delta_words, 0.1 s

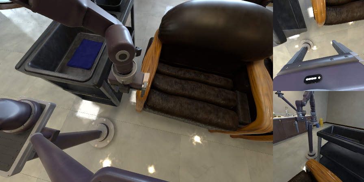R -33 396 151, 0 100 0, 98 0 -21, 110. Camera 1360, 0 93 36, 100 0 0

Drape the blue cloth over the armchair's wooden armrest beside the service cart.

hold
